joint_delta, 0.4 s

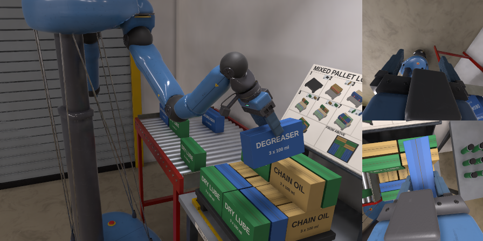R joints 97 48 85 32 -112 -61, 111 -835 355, 46 -32 -83, -36 -92 15, 55. L joints 69 21 89 0 -110 1, 251 657 88, 0 0 -100, 94 -34 0, 94. Torso joints 721. Base. Camera -655 -1288 687, 63 70 -34, 74 -67 1

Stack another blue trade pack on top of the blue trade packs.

R523586268448524428490 L500501498500501500500 B500500500
